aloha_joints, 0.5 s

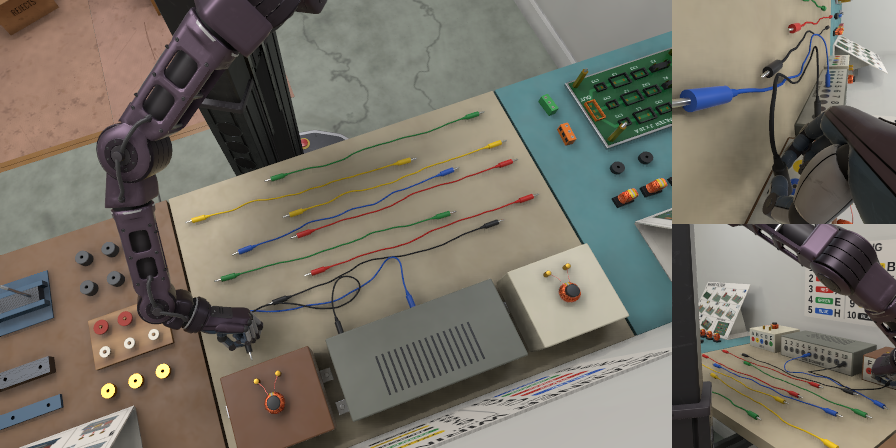R joints -55 38 36 54 -26 52 9, 67 -594 34, 40 -54 -75, 81 59 0, 2, tips 14 27 90, 15 48 92, 6 37 56, -8 35 50, -18 34 45. Torso joints 789. Base. Camera 299 -653 965, -12 34 -93, 98 21 -5
[-0.956, 0.660, 0.622, 0.940, -0.461, 0.901, 0.152, 0.03, 0.014, 0.027, 0.090, 0.015, 0.048, 0.092, 0.006, 0.037, 0.056, -0.008, 0.035, 0.050, -0.018, 0.034, 0.045, 0.789, 0.000, 0.000, 0.000]

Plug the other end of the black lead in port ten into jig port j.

[-0.922, 0.688, 0.603, 0.880, -0.464, 0.926, 0.156, 0.00, 0.015, 0.031, 0.088, 0.016, 0.046, 0.091, 0.006, 0.037, 0.056, -0.008, 0.035, 0.050, -0.018, 0.034, 0.045, 0.789, 0.000, 0.000, 0.000]
